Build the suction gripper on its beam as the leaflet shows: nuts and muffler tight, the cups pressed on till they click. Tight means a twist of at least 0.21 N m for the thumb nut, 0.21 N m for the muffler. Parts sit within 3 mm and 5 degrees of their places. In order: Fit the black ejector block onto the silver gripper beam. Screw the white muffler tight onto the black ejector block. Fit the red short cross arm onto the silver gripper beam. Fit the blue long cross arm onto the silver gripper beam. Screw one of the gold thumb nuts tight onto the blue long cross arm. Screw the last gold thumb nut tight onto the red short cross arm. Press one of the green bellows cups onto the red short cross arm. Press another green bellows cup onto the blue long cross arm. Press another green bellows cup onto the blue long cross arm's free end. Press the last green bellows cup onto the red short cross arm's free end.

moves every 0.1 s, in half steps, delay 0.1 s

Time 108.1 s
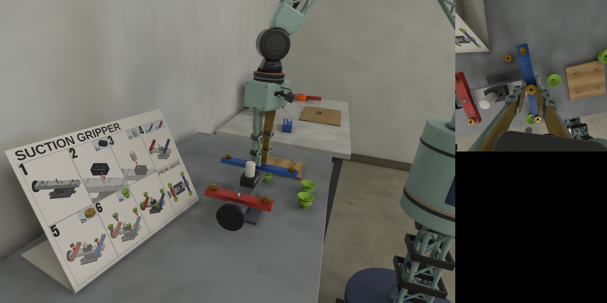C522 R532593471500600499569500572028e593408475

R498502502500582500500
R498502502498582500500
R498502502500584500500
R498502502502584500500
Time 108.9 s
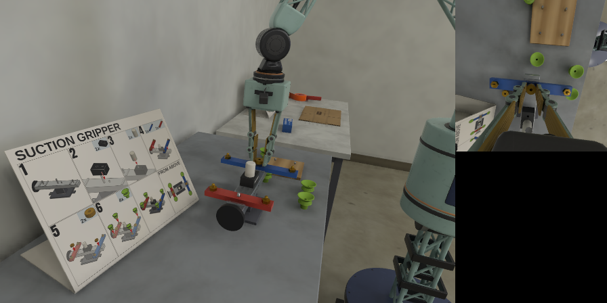C522 R532594471500600500590500457028e593408475

R500502502500584500500
R500502502500584500500
R500502500500578500500
R500502500500548500500
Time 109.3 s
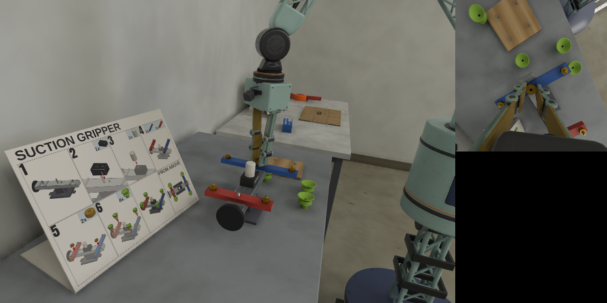C522 R532594471500600500547500412028e593408475

R500502500500516500500
hold
hold
R500502500500464500510
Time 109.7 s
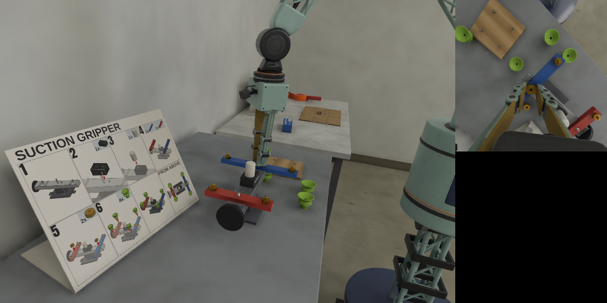C522 R532594471500600500527500404028e593408475

R500502500500430500500
R500502500500416500500
R500502500500416500500
R500500500500416500500
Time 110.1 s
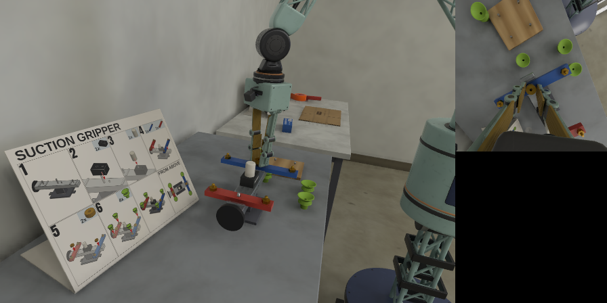C522 R532594471500600500563500423038e593408475

R500498500500416500500
R500500500500416500500
R500500500500416500500
R500500500500418500500
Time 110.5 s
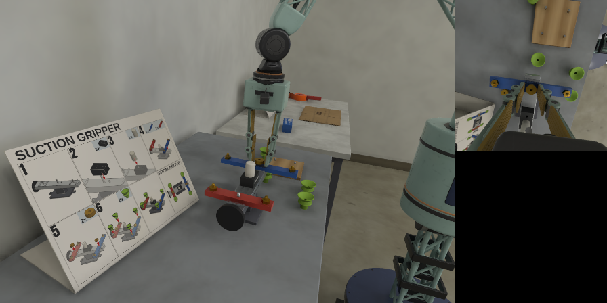C522 R532594471500600500597500475038e593408475

R500500500500418500500
R500500500500418500500
R500500500500418500500
R500500500500416500500
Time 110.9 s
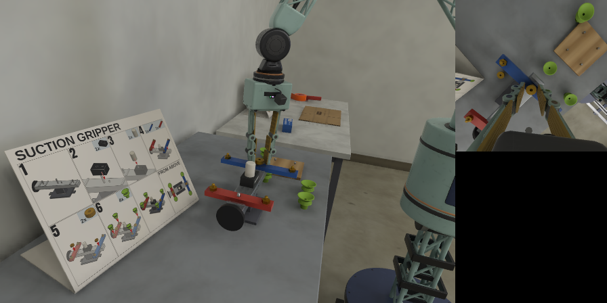C522 R532594471500600500593500536038e593408475

R500500500500416500500
R500500500500418500500
R500500500500418500500
R500500500500416500500
